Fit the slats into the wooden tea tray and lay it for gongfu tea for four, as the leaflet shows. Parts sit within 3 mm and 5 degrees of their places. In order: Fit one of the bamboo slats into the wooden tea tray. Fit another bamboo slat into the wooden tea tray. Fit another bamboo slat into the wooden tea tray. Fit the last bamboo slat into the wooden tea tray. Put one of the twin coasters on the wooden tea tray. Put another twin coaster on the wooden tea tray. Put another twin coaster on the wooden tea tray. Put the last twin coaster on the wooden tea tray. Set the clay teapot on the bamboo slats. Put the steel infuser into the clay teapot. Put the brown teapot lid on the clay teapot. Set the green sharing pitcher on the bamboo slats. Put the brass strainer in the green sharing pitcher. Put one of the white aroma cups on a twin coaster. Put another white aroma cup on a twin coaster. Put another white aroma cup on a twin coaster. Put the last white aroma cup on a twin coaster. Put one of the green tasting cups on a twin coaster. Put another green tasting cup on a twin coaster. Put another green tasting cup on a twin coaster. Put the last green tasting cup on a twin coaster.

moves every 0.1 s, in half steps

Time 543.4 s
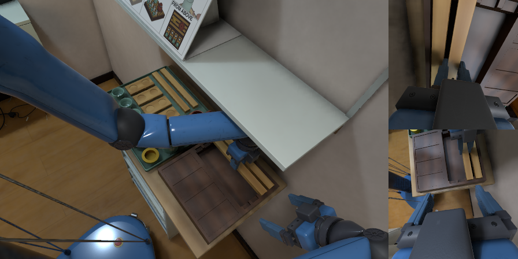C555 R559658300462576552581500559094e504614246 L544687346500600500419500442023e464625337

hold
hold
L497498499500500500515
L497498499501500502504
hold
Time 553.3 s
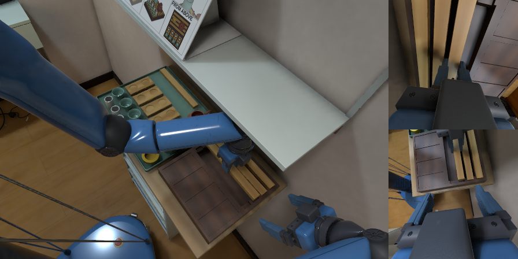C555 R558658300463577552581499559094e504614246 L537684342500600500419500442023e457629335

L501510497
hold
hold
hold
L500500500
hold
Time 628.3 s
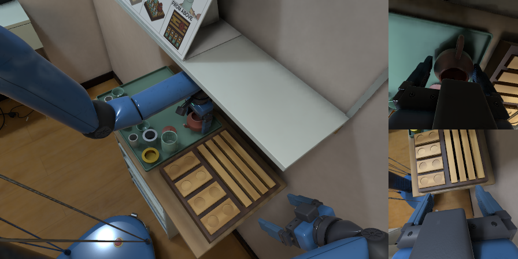C555 R558658300463577552581499559094e504615246 L512692391500600500558500419087e444632349

L500500500500500500497
L500500500500500500497
hold
L500500500500500500497
L500498500500500500497
hold
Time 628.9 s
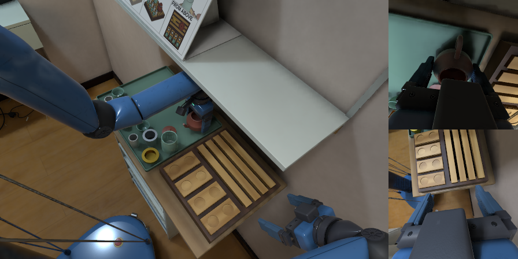C555 R558658300463577552581499559094e504615246 L512692391500600500558500419082e445632349

hold
hold
L499500498500500500497
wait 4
L498494501
L498486501
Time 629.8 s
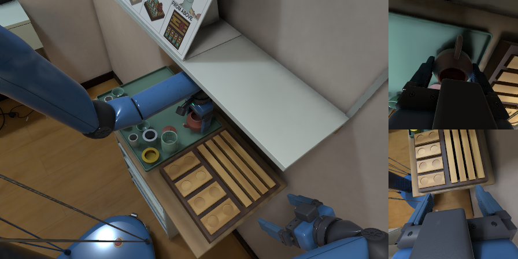C555 R558658300463577552581499559094e504615246 L512691391500600500558500419080e444632349

L497474499
L500464496
L509456484500506500500
L517454472500514500500
L523464464500522500500
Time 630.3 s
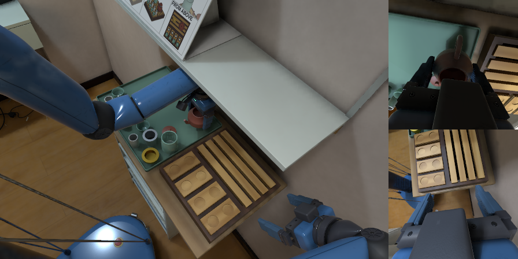C555 R558658300463577552581499559094e504615246 L514682388500600500554500416080e445632348

L526478461500528500500
L527492458500532500500
L525498459500536500500
L525502459500538500500
L526502461499536498500
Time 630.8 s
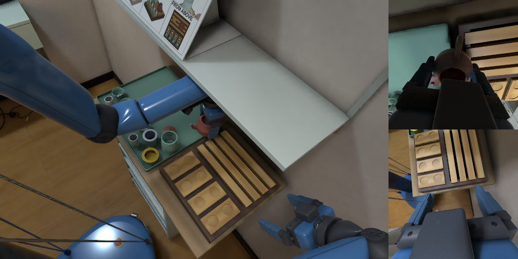C555 R558658300463577552581499559094e504615246 L521679377500600501525501403080e448632345

L526498461499536498500
L527496458500536500500
L527498458500536500500
L526498461500536500500
L526498461500538500500
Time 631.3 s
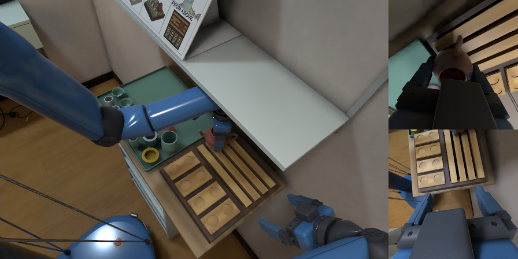C555 R558658300463577552581499559094e503615246 L528679367500600501494501400080e453630342

L526500461500538500500
L526500461500536500500
L526500461499536498500
L524500461497536499500
L523498459498536501500
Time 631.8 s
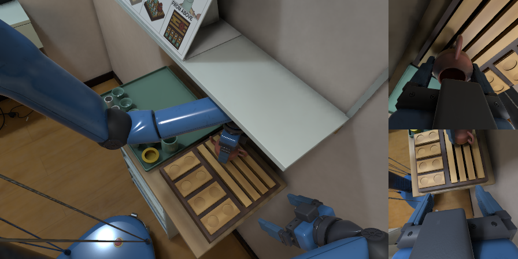C555 R558658300463577552581499559094e503615246 L536680355500600500456500410080e457628339

L525496457500536500500
L524496455500536500500
L525496459500536500500
L529496462499534498500
L527498462499530498500
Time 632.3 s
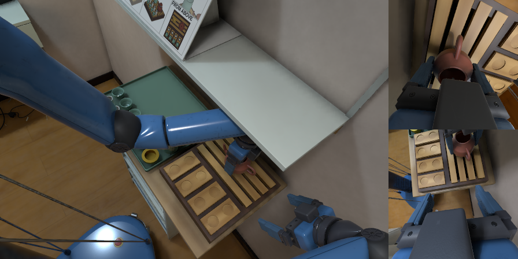C555 R558658300463577552581499559094e504615246 L543680343500600500428500431080e464625336

L525500463500524500500
L521500469500514500500
L516498479500508500500
L510500486500506500500
L509500488
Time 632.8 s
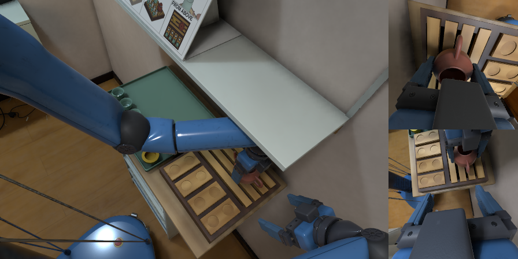C555 R558658300463577552581499559094e504615246 L549680336500600500419500442080e469622333

hold
hold
hold
hold
L500502500
L500506500500502500500
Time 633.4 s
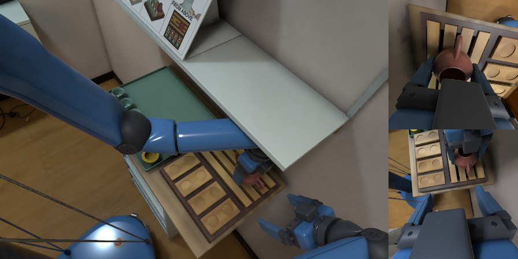C555 R558658300463577552581499559094e504615246 L549680335500600500419500442080e469622333

L498506501
L498504501
L498504501
L498504501
L498506501
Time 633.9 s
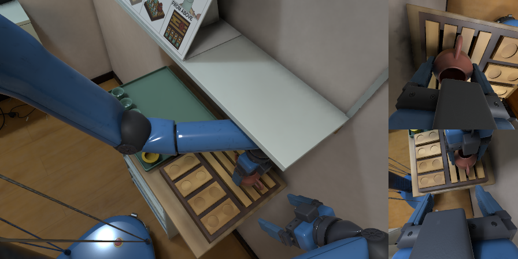C555 R558658300463577552581499559094e504615246 L549682335500600500418500443080e469622333

hold
hold
L498506501500500500514
hold
hold
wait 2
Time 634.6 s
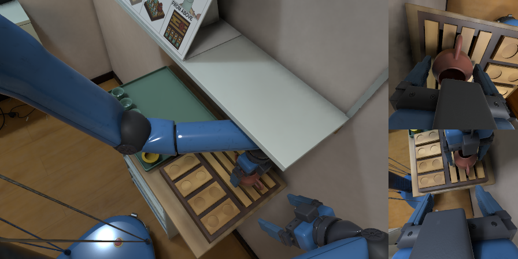C555 R558658300463577552581499559094e503615246 L549682335500600500418500443094e469622333

hold
hold
hold
hold
L496496506
L490494514
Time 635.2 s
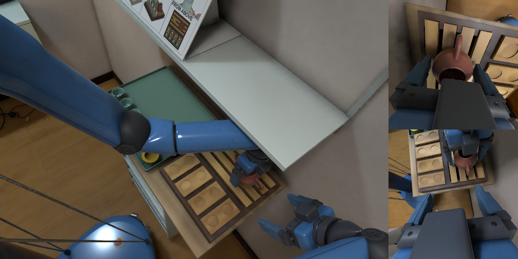C555 R558658300463577552581499559094e504615246 L549682336500600500418500443094e469622333

L481492524499498498500
L471490532497498499500
L461492544495496498500
L456496554494494496500
L450498557494494496500
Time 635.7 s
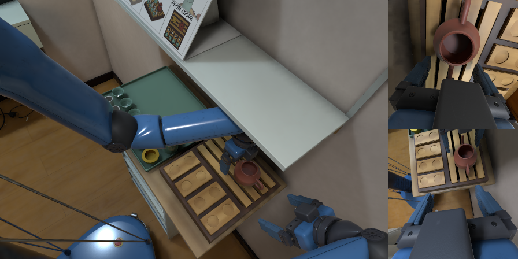C555 R558658300463577552581499559094e504615246 L540680346503600497420500440094e459627337

L451496552492492495497
L454494536488484490497
L458494520486480486500
L457494511486478486500
L452492509486478484497
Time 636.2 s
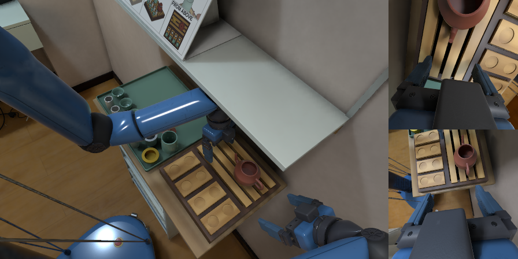C555 R558658300463577552581499559094e504615246 L528679355515598487430501428091e443634339

L452490509484478485500
L456490508486478484497
L464492507487480483500
L469490507489480481497
L470488507489478481500
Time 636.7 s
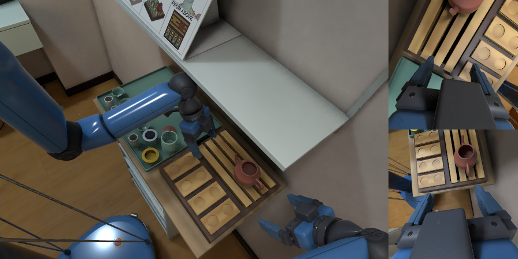C555 R558658300463577552581499559094e504615246 L516676357534592479446501416082e425638335

L469490507489478481497
L467490508491480480500
L467488508491480480497
L472488506492482484500
L478490504493486488497
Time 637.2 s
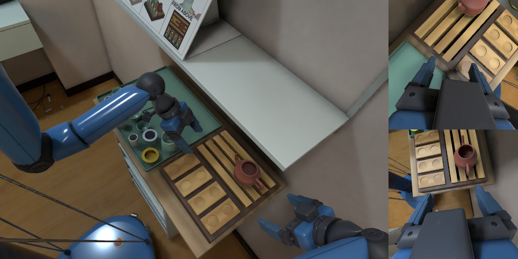C555 R558658300463577552581499559094e504615246 L508673359554582480464501407076e411638327

L484496504495490491500
L490498502498494494497
hold
L500500500500500500497
L500500500
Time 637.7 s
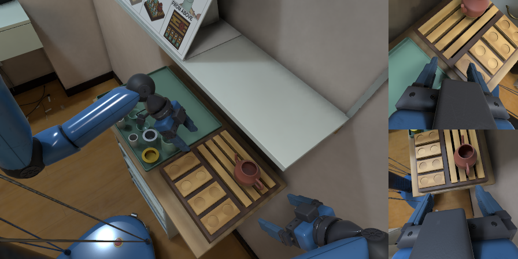C555 R558658300463577552581499559094e504615246 L505672360559578481469500405066e407637324

L500500500500500500497
hold
R501500497 L499500498500500500497
R504500492 B499500503
R508498486500502500500 B497500507
